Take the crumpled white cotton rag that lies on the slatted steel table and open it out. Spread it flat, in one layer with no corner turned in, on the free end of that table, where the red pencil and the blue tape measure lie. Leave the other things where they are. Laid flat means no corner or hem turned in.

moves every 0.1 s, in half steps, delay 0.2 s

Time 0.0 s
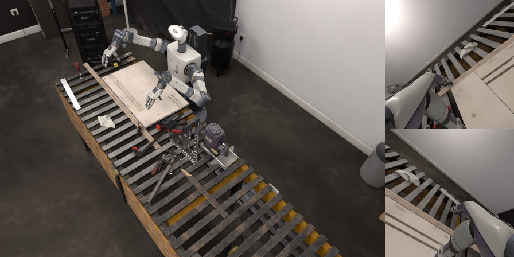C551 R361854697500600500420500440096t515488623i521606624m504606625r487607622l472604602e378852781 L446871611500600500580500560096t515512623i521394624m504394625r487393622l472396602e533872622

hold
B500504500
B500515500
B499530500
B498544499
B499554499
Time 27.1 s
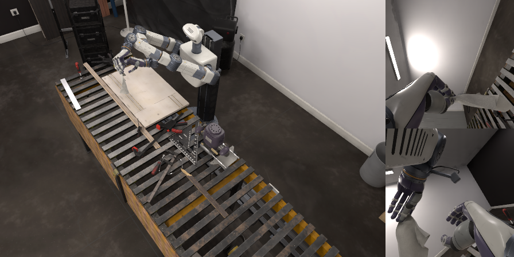C551 R401823641448515416421454541032t515523625i521570626m504570626r487571622l473574609e410821746 L399803610523567430582526551000t513454623i522450625m503450627r488453622l473452610e480816653

R517484452489534503500t500501500i501500500m500499500e566468399 L500500500
R514484453491532504500i500502500e568476407
R512486457491530504500i500504501m500501500e565486417
R499492468494522503500t500496500m500501500e549494443
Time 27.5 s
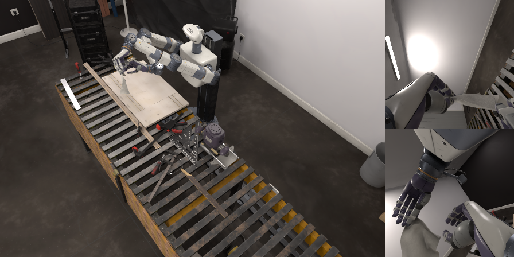C551 R404820632429507430434456561020t515531624i521565625m504567625r487569622l472571609e421814726 L399803610523567430582526551000t513454623i522450625m503450627r488453622l473452610e480816654

R485498481497512501500e528496470
R473504492498504499500t500499500e513496489
R468506496t500504500i500494500m500495500r500495500l500495500e504498497
R471506495500500500500
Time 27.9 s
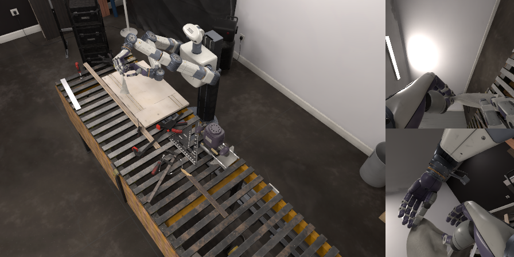C551 R403818626420503439444457571028t515525624i521568626m504568625r487569622l472571609e432812713 L399803610523568430582526551000t513454623i522450625m503450627r488453622l473452610e480816654

R475506496t500504500i500494500m500495500r500495500l500495500e500498500
R487506495t500504500i500494500m500495500r500495500l500494500e504496497
R496502495i500494500m500495500r500495500
R502504496t500504500i500494500m500495500r500495500l500494500
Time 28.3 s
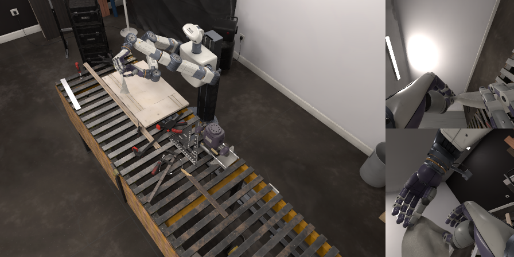C551 R397819626420503440444458572018t515529624i521562626m504563625r487564622l472566609e432811713 L399803610523567430582526551000t513454623i522450625m503450627r488453622l473452610e480816654

R502504496t500504500i500494500m500495500r500495500l500494500e493512496
R503504495t500504500i500494500m500495500r500495500l500494500e489518494
R503502495t500504500i500493499m500495500r500495500l500494500e491516495
R503502495t500504500i500493498m500495500r500495500l500494500e493514496
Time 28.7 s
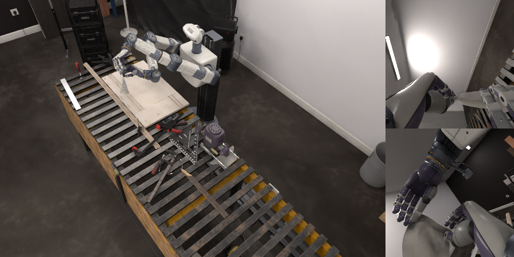C551 R397820625420503440444458571007t515534624i521555626m504557625r487557622l472558609e432812712 L399803610523567430582526551000t513454623i522450625m503450627r488453622l473452610e480816653

R503502495t500504500m500495500r500494500l500494500e493514496
R503502495t500505500m500494500r500494500e496510495
R503502495t500506500r500495500
Rt500507499
